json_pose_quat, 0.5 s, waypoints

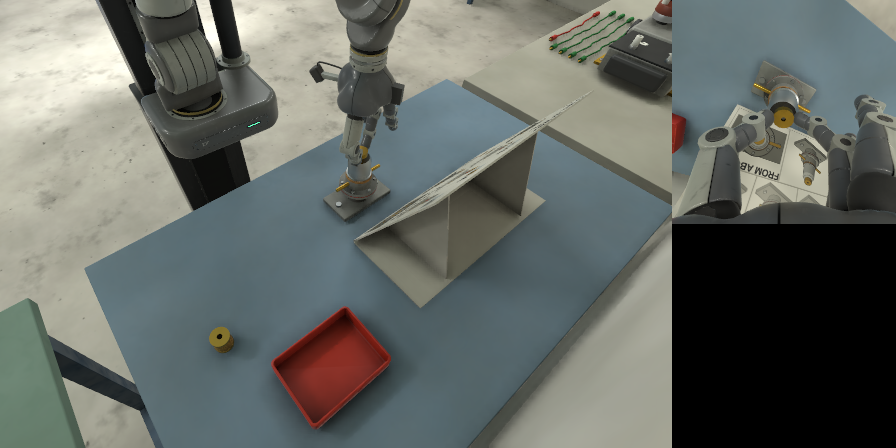R 455 197 150, 0 0 -100, -48 88 0, 25, tips 0 -25 176, 30 100 175, 0 23 178, -30 101 174. Camera 878 -164 631, -49 35 -80, 57 82 1
{"arm": {"position": [0.455, 0.197, 0.150], "rotation": [0.001, -0.249, 0.969, 0.001], "gripper": 0.025, "thumb": [0.000, -0.025, 0.176], "index": [0.030, 0.100, 0.175], "middle": [0.000, 0.023, 0.178], "ring": [-0.030, 0.101, 0.174]}}

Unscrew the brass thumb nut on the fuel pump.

{"arm": {"position": [0.455, 0.198, 0.150], "rotation": [0.002, -0.567, 0.823, -0.001], "gripper": 0.010, "thumb": [0.000, -0.017, 0.174], "index": [0.030, 0.099, 0.175], "middle": [0.000, 0.012, 0.174], "ring": [-0.030, 0.107, 0.170]}}
